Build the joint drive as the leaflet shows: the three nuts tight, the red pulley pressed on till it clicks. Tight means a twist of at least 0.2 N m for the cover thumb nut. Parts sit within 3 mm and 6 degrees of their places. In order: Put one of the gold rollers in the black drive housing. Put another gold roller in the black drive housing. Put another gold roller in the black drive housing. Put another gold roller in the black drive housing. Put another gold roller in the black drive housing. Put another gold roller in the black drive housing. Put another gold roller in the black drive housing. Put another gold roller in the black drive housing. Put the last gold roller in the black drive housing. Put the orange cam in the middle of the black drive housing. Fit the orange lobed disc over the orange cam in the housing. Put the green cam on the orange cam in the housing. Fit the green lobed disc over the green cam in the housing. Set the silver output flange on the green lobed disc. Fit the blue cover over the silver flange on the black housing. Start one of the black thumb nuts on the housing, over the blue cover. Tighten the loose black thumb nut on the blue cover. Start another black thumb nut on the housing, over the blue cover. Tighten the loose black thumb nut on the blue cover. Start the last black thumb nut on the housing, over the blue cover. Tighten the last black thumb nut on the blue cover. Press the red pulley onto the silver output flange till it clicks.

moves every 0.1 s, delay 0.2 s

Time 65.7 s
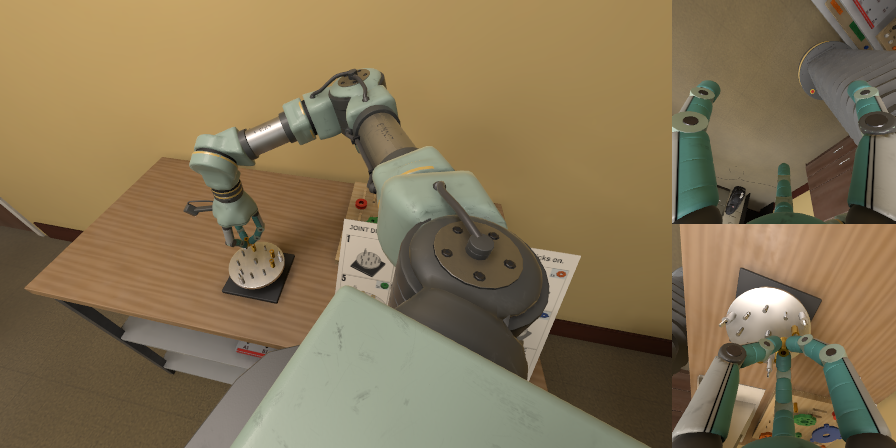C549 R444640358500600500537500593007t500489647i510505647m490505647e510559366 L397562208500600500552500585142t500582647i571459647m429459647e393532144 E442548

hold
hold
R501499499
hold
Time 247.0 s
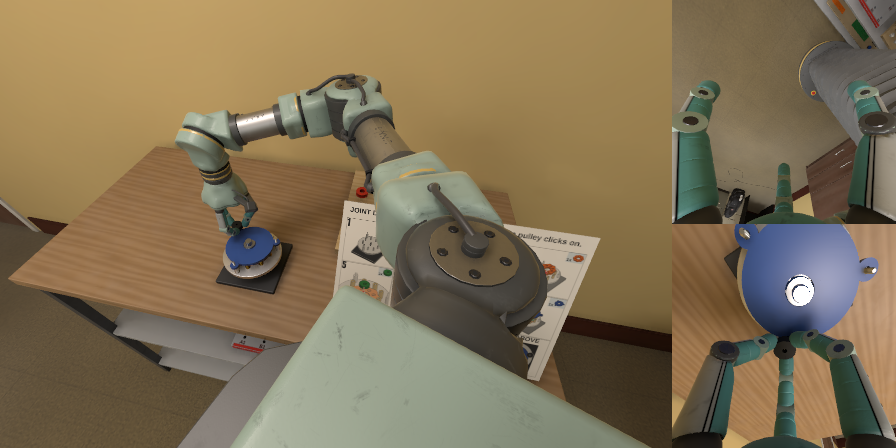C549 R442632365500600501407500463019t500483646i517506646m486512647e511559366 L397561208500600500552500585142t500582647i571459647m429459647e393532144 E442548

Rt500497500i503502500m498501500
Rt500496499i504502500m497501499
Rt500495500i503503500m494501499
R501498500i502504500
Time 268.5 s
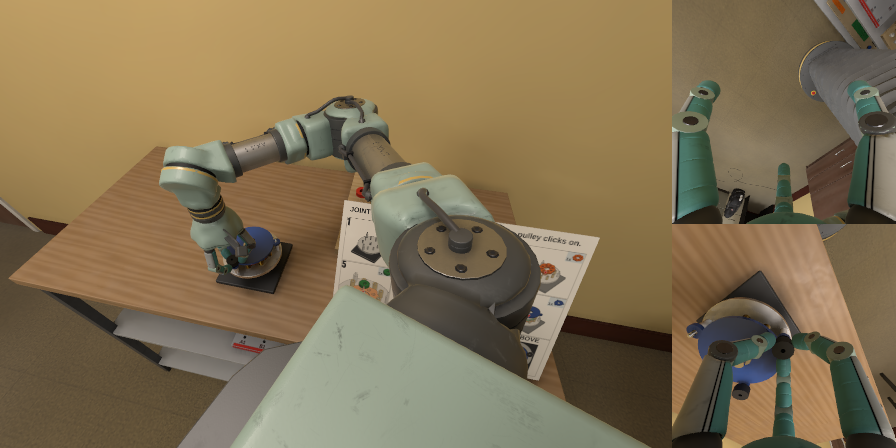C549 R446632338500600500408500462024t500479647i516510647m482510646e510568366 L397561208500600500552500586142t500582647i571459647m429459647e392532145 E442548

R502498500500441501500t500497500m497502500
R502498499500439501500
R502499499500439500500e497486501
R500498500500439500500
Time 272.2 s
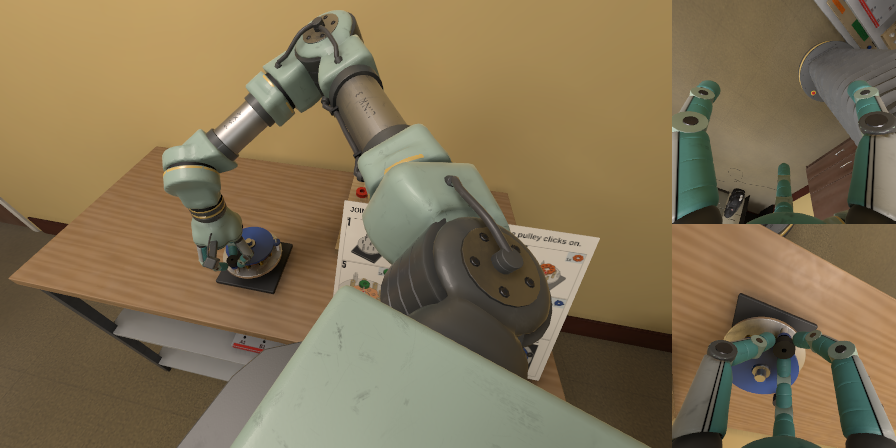C549 R446631338500600500405500532023t500481647i517510647m483510647e503538363 L397561208500600500552500585142t500582647i571459647m429459647e393532144 E442548

R501499500500525500500t500504498i493496497m505497498e499501500
R501499500500544500500t500507496i488493495m508494495
R501499500500556500500i487494495
R501499500500560500500i488495495
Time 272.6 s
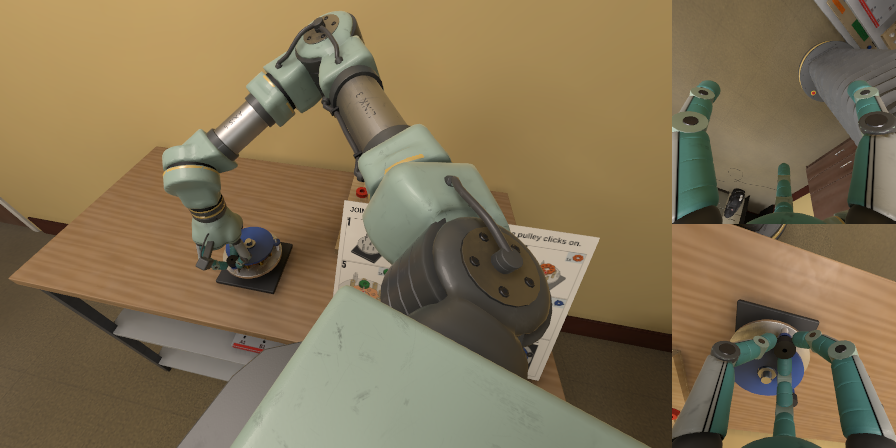C549 R446631338500600500418500558021t500482647i517509647m485510647e503539364 L397561208500600500552500585142t500582647i571459647m429459647e393532144 E442548

R501498500500561501500t500508496i487495494m508494495
R502498500500561501500t500509496i486495494m510494495
R502498500500561500500t500510495i486494493m511493494
R502498500500561500500
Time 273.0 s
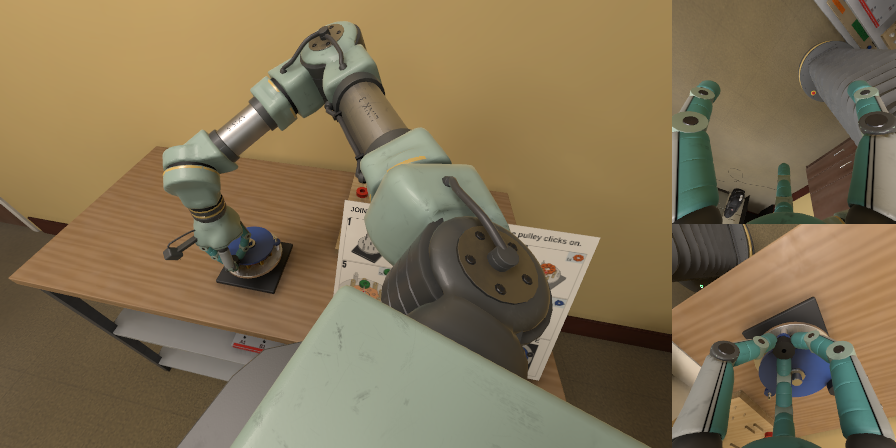C549 R446631338500600500482500598020t500482647i516509647m484509646e505543365 L397561208500600500552500585142t500582647i571459647m429459647e393532144 E442548

R502498500500561500500i485494493
R502498500500561500500
R502498500500561500500e501508501
R502498499500562500500
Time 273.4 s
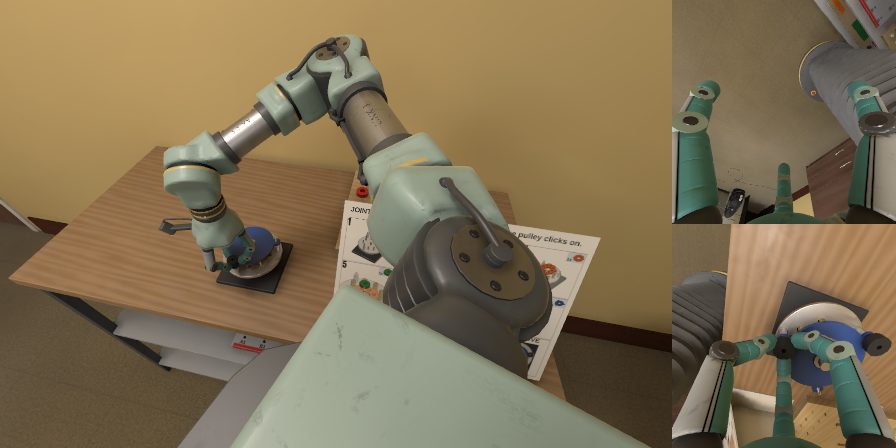C549 R446631338500600500556500583020t500482646i516508647m484509646e506547365 L397561208500600500552500585142t500582647i571459647m429459647e393532144 E442548

R502498499500562500500
R502498499500561500500
R502498499500561500500
R502498499500561500500
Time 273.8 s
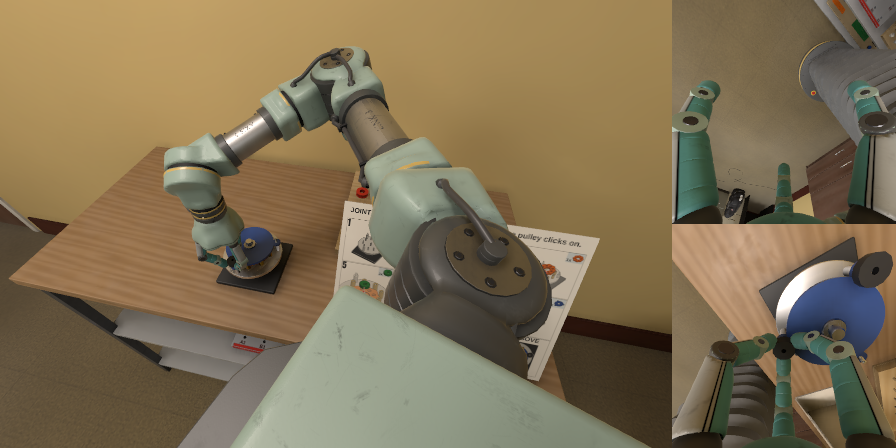C549 R446632338500600500598500519020t500482646i516508647m484508646e507551366 L397561208500600500552500585142t500582647i571459647m429459647e393532144 E442548

R501498499500561500500
R501498499500561500500
R501498499500561500500e500509500
R501498499500561500500
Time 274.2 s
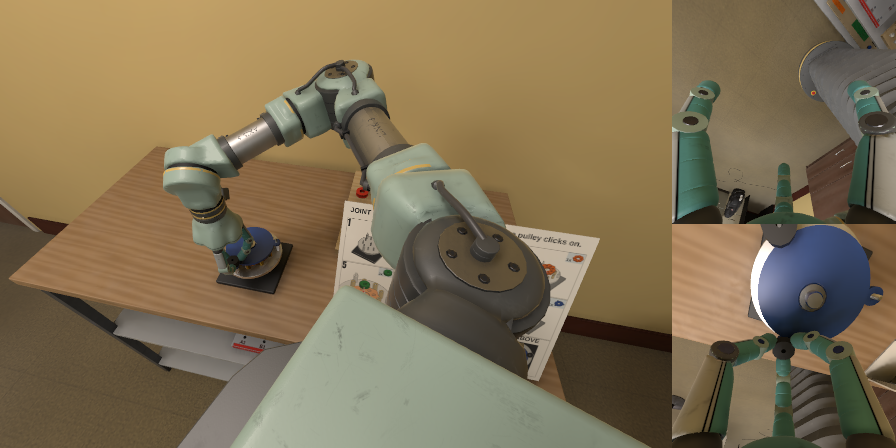C549 R446632338500600500583500444020t500482646i515508647m484508646e508555366 L397561208500600500552500585142t500582647i571459647m429459647e393532144 E442548

R501498499500561501500
R501498499500561501500
R501498499500561500500
R501498500499561500500
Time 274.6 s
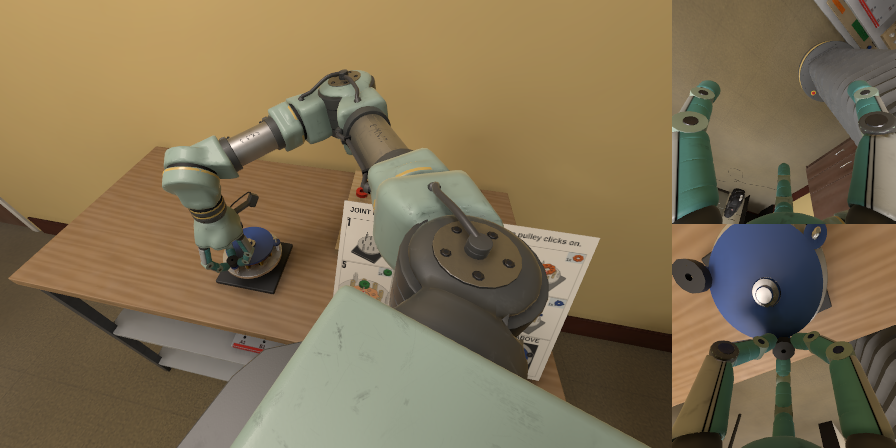C549 R446632338500600500519500402020t500482646i515509647m484508646e509559366 L397561208500600500552500586142t500582647i571459647m429459647e393532144 E442548

R501498500500561500500
R501498500500561500500e500510499
R500498499500561500500
R500498500500557500500
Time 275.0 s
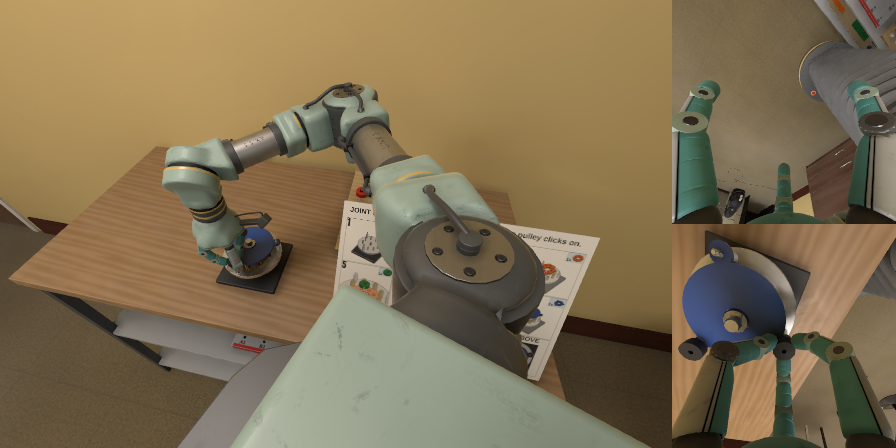C549 R446632338500600500444500417020t500483646i515509647m484509646e510564366 L397561208500600500552500585142t500582647i571459647m429459647e393532144 E442548

R501498500500539500500
R501498500500519501500
hold
hold
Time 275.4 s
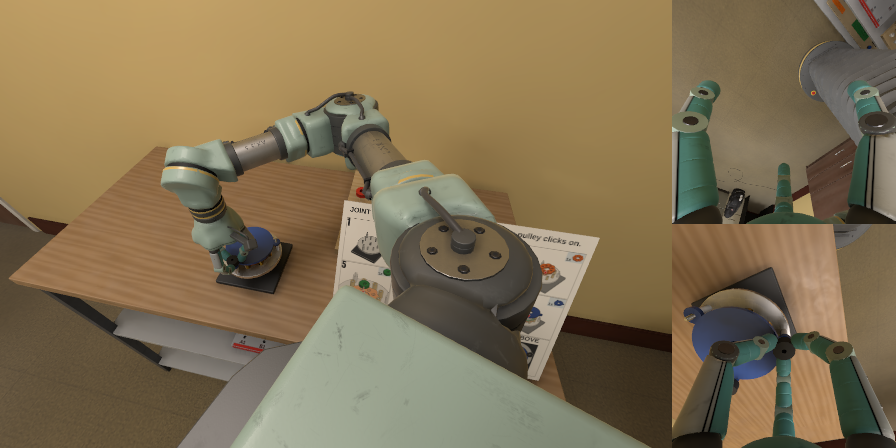C549 R446632338500600500410500457020t500483646i515509647m484509646e511567366 L397561208500600500552500585142t500582647i571459647m429459647e393532144 E442548

hold
R501498500500497500500t500505498i493497497m506497497
R501498500501492500500t500499500i499500500m501500500
R501498500501481500500t500498500i501501500m499501500
R501498500500470500500t500497500i502501500m498501500
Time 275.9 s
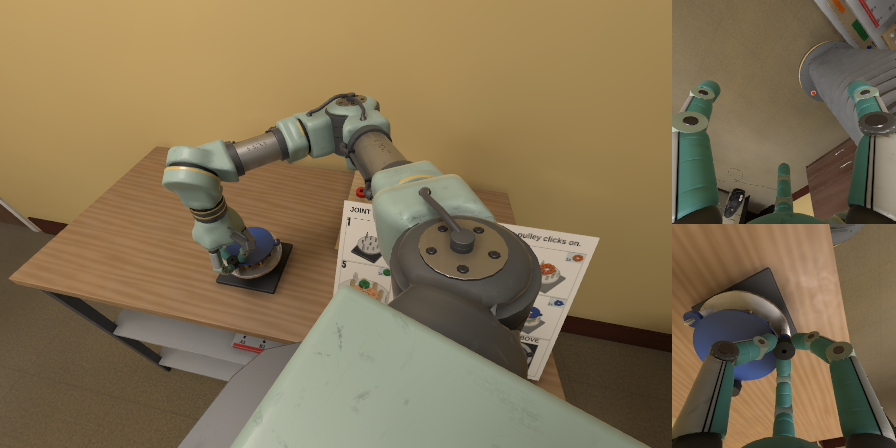C549 R446632338499600500410499456020t500482646i516509647m483509646e511567366 L397561208500600500552500585142t500582647i571459647m429459647e393532144 E442548

R501498499500456499500t500497500i503501500m497502500
R501499500500445500500t500496500i505502500m496503500
R501499499500439500500t500496500i504502499m497502500
R501499499500437500500
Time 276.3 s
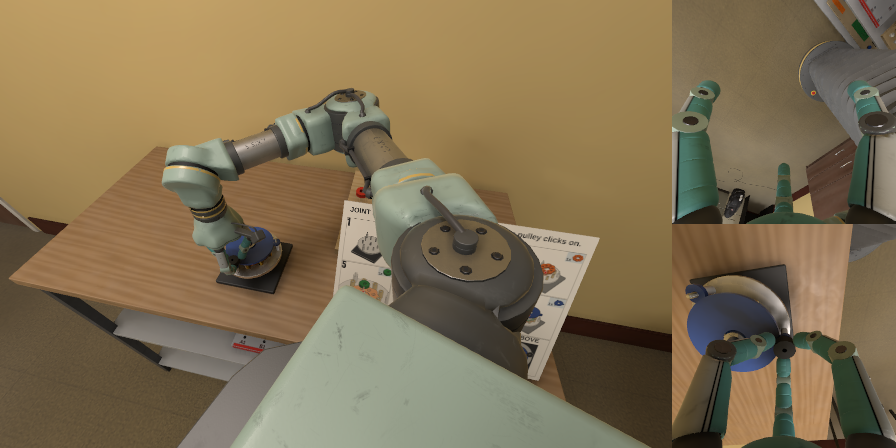C549 R446631338500600500437500423027t500479646i518511647m481510646e510564366 L397561208500600500552500585142t500582647i571459647m429459647e393532144 E442548

R501499499501437500500e494485500
R501499499501437500500
R501498500500437500500
R501499499500437500500
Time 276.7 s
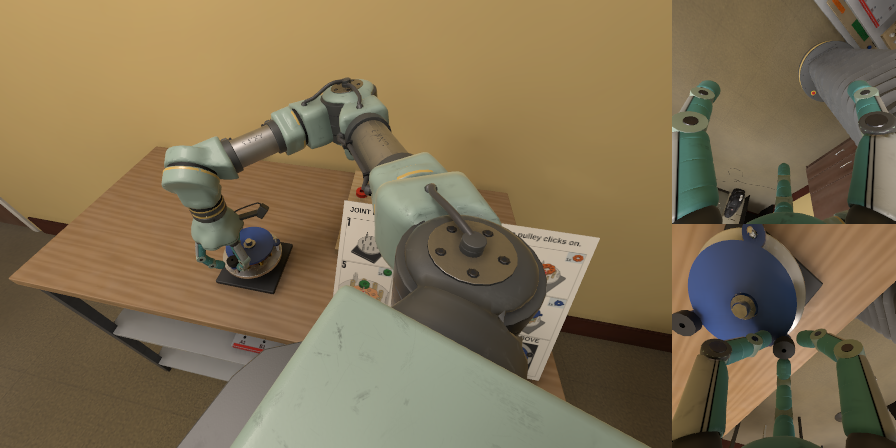C549 R446632338500600500512500401034t500475646i522513646m479512646e509559366 L397561208500600500552500585142t500582647i571459647m429459647e393532144 E442548

R501499500500437500500
R501499499500437500500
R501498500500437500500
R501499499500436500500
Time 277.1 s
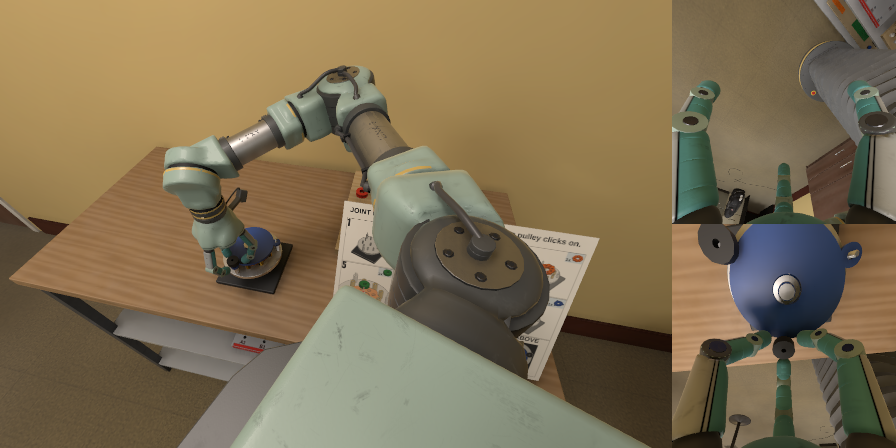C549 R446632338500600500580500440034t500475646i522513646m479512646e508555366 L397561208500600500552500585142t500582647i571459647m429459647e393532144 E442548

R501499500500436500500e493486498
R501499499500437500500
R501498500500437500500
R501499499500437500500
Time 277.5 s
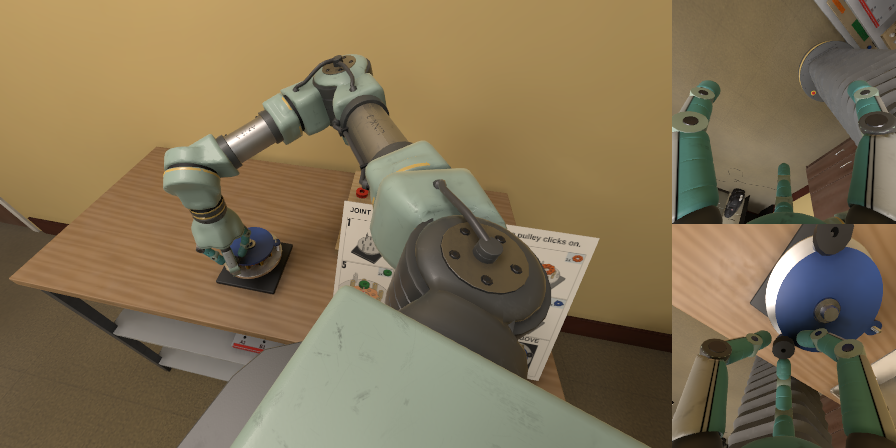C549 R446632338500600500599500517034t500475646i522513646m479512646e507550366 L397561208500600500552500585142t500582647i571459647m429459647e392532144 E442548

R501499500500437500500
R501499499500437500500
R501499500500437501500
R502499499500437500500
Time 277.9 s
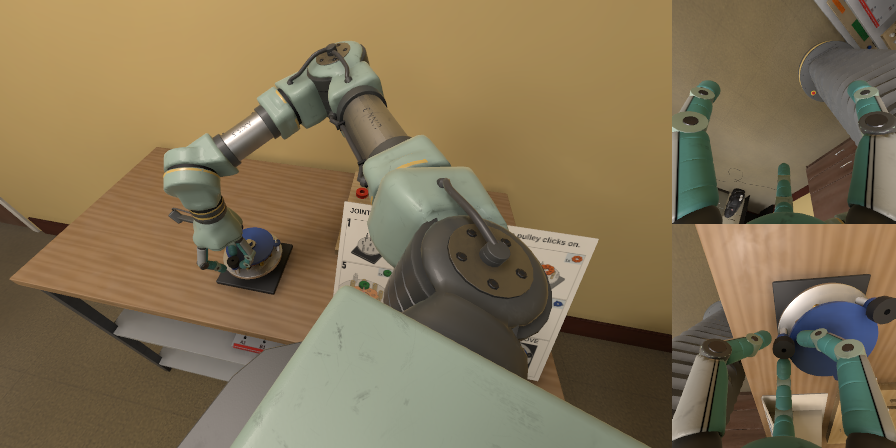C549 R446632338500600500556500583034t500475646i522513646m478512646e505546365 L397562208500600500552500585142t500582647i571459647m429459647e392532144 E442548

R501499500500437500500
R501498500500437500500
R501499500500437500500
R501499499500437500500e493488496
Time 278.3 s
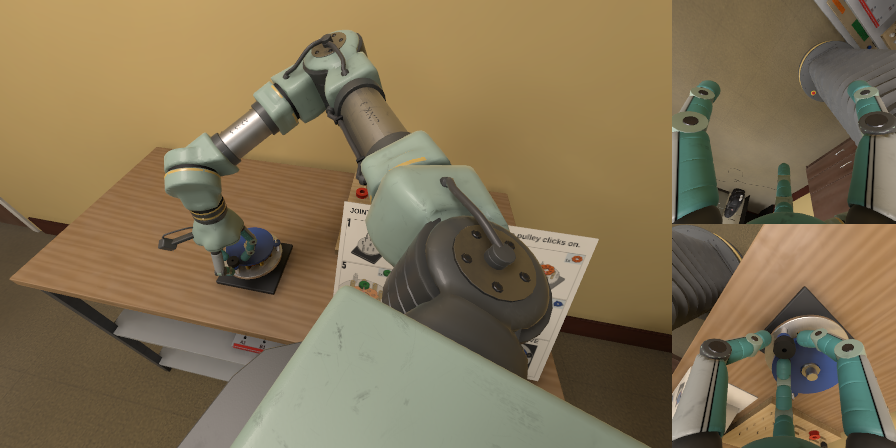C549 R446632338500600500478500598034t500475646i522513646m478512646e504543365 L397562208500600500552500585142t500582647i571459647m429459647e392532144 E442548

R501499499500436500500
R501498500500440500500
R501498500500459500500
hold
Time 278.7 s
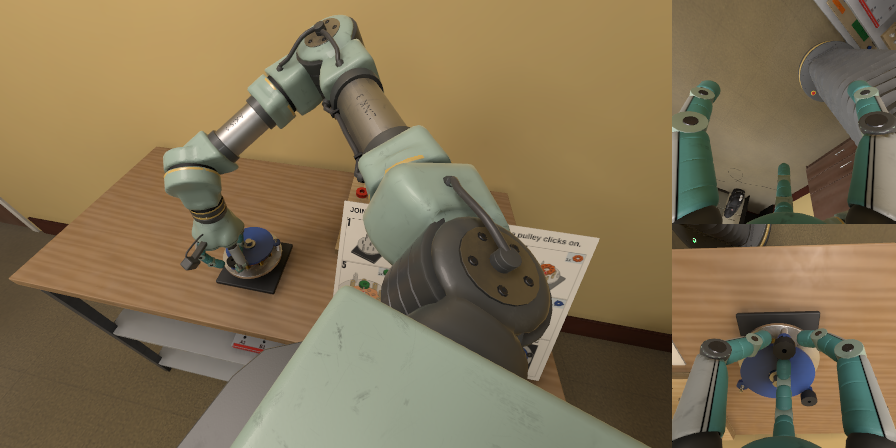C549 R446631338500600500414500552034t500475646i522513646m478512646e503538363 L397561208500600500552500586142t500582647i571459647m429459647e393532144 E442548

hold
hold
Rt500504500i497498500m503498500
R501499499500502500500t500505500i496498500m504498500
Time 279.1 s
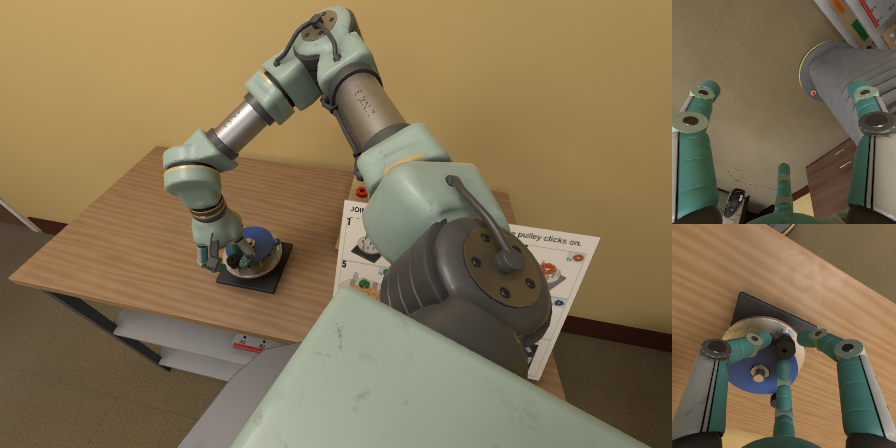C549 R446631338500600500404500528034t500475646i522513646m478512646e502537363 L397561208500600500552500585142t500582647i571459647m429459647e393532144 E442548

R501499499500503500500t500505500i496498500m504498500
R501499499500503500500t500505500i496498500m504498500
R501498500500504500500t500505500i496497500m504498500
R501498500500508500500t500499500i496497500m504498500
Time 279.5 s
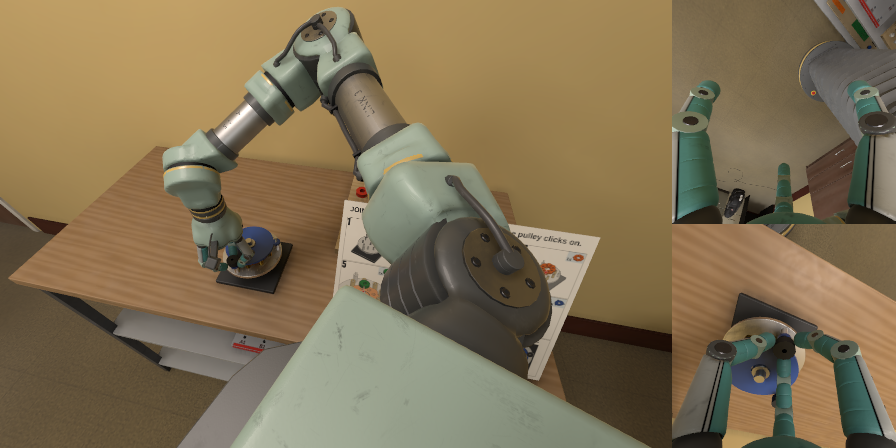C549 R446632338500600500405500530024t500481647i518511647m483510647e502537363 L397561208500600500552500585142t500582647i571459647m429459647e393532144 E442548

R501499500500525500500t500502499i497498499m503498499e501510502
R501499499500544500500t500507497i492496496m507496496
R502499500500557500500t500511495i488495493m511493493e505517504
R502499500500560501500t500507497i491497496m508494496
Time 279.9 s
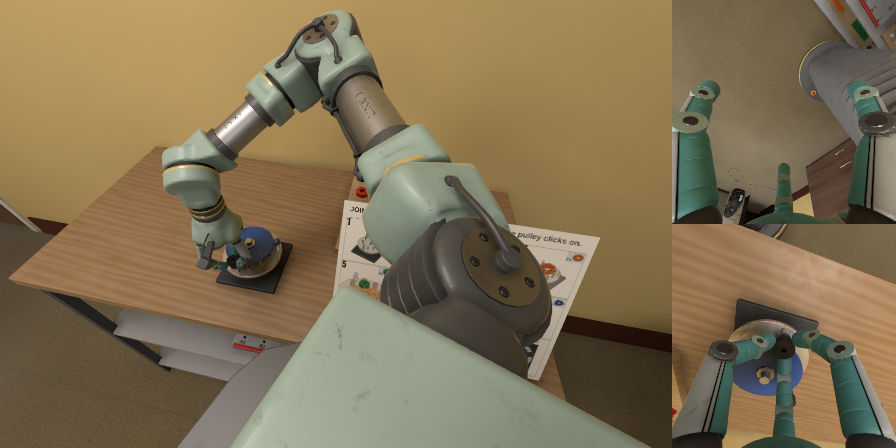C549 R446632338500600500417500556021t500482647i517508647m484510647e503540364 L397561208500600500552500585142t500582647i571459647m429459647e393532144 E442548

R501499500501561501500t500507497i490497495m508493495
R501498500501561500500t500508497i488496495m509492495
R501498500500561500500t500509496i487496494m510491494
R502498500500561500500
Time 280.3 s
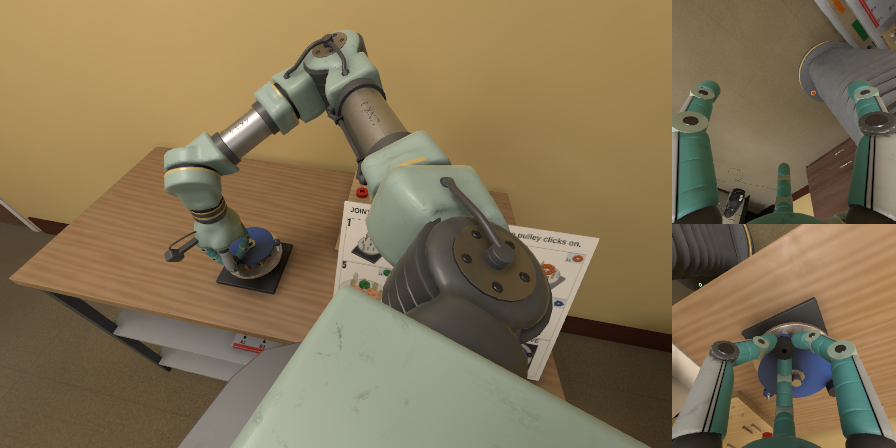C549 R446632338500600500480500598020t500483646i517509646m485509646e505545365 L397561208500600500552500585142t500582647i571459647m429459647e393532144 E442548

R502498500500561501500
R502498500500561500500
R502498500500562500500
R502498500500562500500
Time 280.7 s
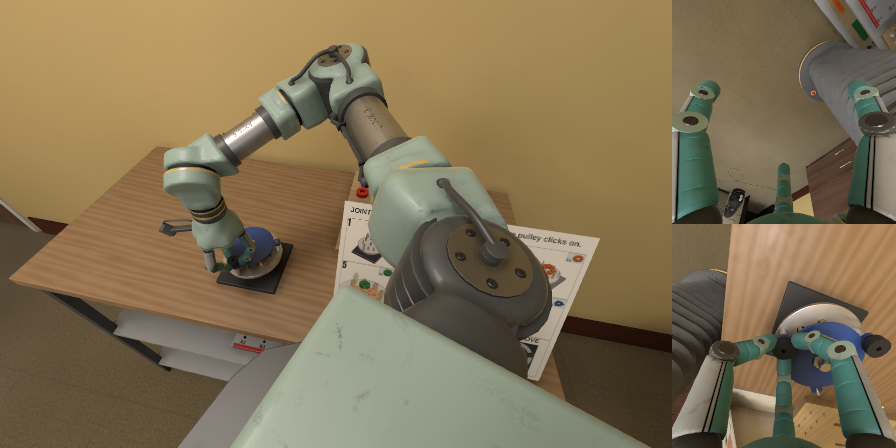C549 R446632338500600500555500584020t500482646i516509646m484509646e507549366 L397561208500600500552500585142t500582647i571459647m429459647e393532144 E442548

R502498499500561500500
R502498499500561500500
R502498499500561500500e500509500
R501498499500561500500
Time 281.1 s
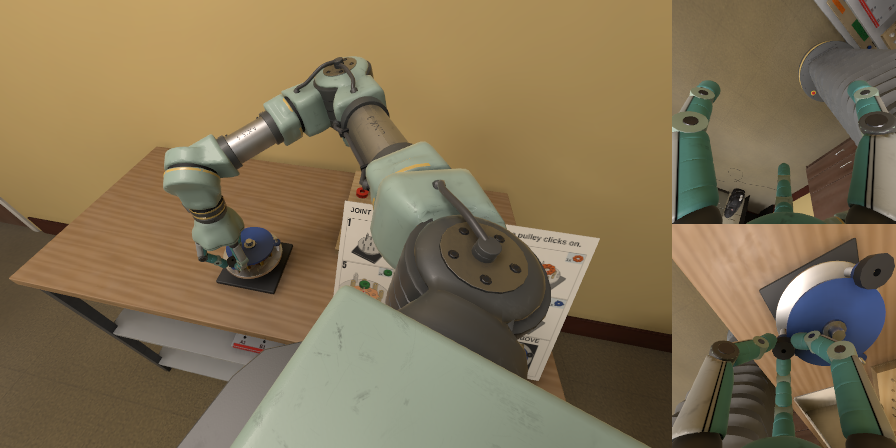C549 R446632338500600500598500520020t500482646i516509646m484509646e508554366 L397561208500600500552500585142t500582647i571459647m429459647e393532144 E442548

R501498499500561500500
R501498499500561500500
R501498499500561500500
R501498499500561500500
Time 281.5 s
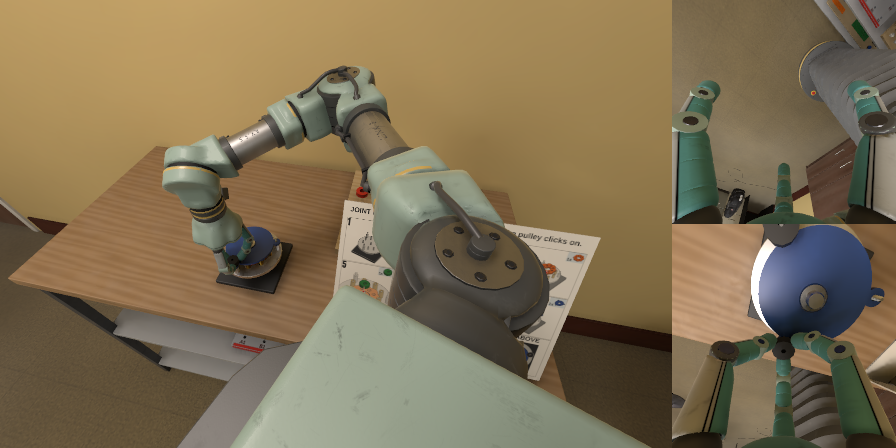C549 R446632338500600500584500445020t500482646i516509646m484509646e509557366 L397561208500600500552500586142t500582647i571459647m429459647e393532144 E442548

R501498499500561500500
R501498499500561500500
R501498499500562500500
R501498499500562500500
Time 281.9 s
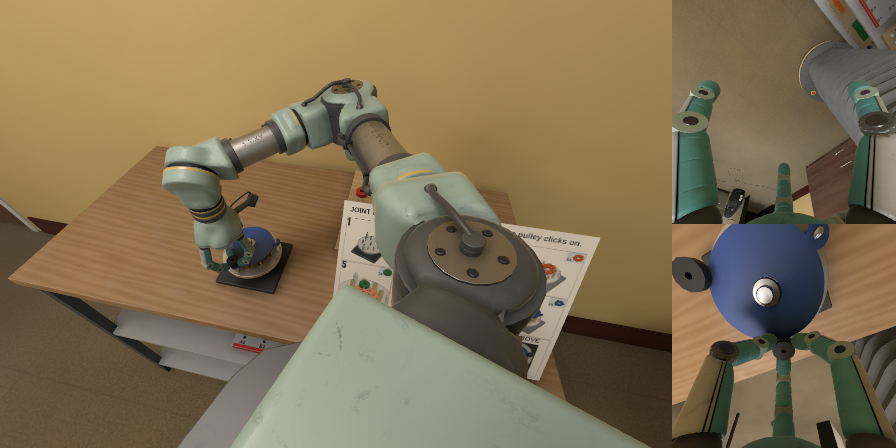C549 R446632338500600500520500402020t500482646i516509646m484509646e510562366 L397561208500600500552500585142t500582647i571459647m429459647e393532144 E442548

R501498500500561500500e498510498
R501498500500561500500
R501498500500561500500
R501498500500558500500
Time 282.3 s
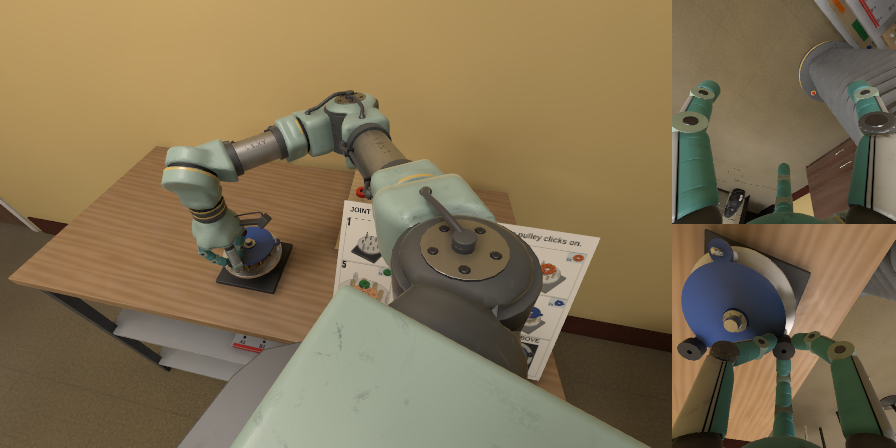C549 R446632338500600500445500416020t500483646i516509646m484509646e511567366 L397561208500600500552500585142t500582647i571459647m429459647e393532144 E442548

R501498500500539500500
R501498500500519500500
Rt500506498i492498497m508493496
Rt500507497i490497496m509493495
